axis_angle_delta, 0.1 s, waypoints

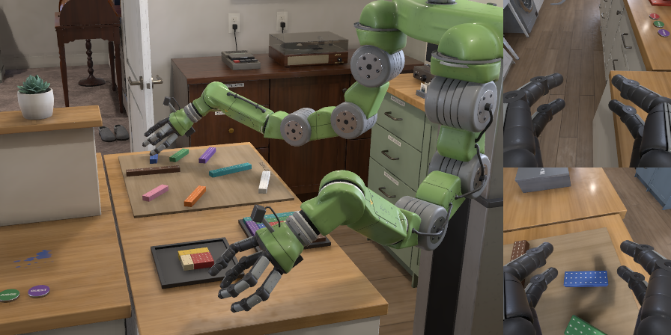R 636 -623 965, 81 -14 -57, -18 -98 -1, 81, tips 18 -49 147, 18 48 146, -18 48 147, -18 -48 147. L 632 397 1038, 82 0 -58, 0 -100 0, 58, tips 18 37 147, 18 -37 147, -18 -37 147, -18 38 147. Base. Camera 855 1367 1641, -25 -90 -36, -96 27 0

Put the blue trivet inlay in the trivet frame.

right position: -0.1 0.1 -0.3; rotation: -0.63 -0.02 0.77 0.8; gripper: 8.1; thumb: 0.0 0.0 0.0; index: 0.0 0.0 0.0; middle: 0.0 0.0 0.0; ring: 0.0 0.0 0.0
left gripper: 5.8; thumb: 0.0 0.0 0.0; index: 0.0 0.0 0.0; middle: 0.0 0.1 -0.1; ring: 0.0 0.1 0.0
base: 0.0 0.1 0.0
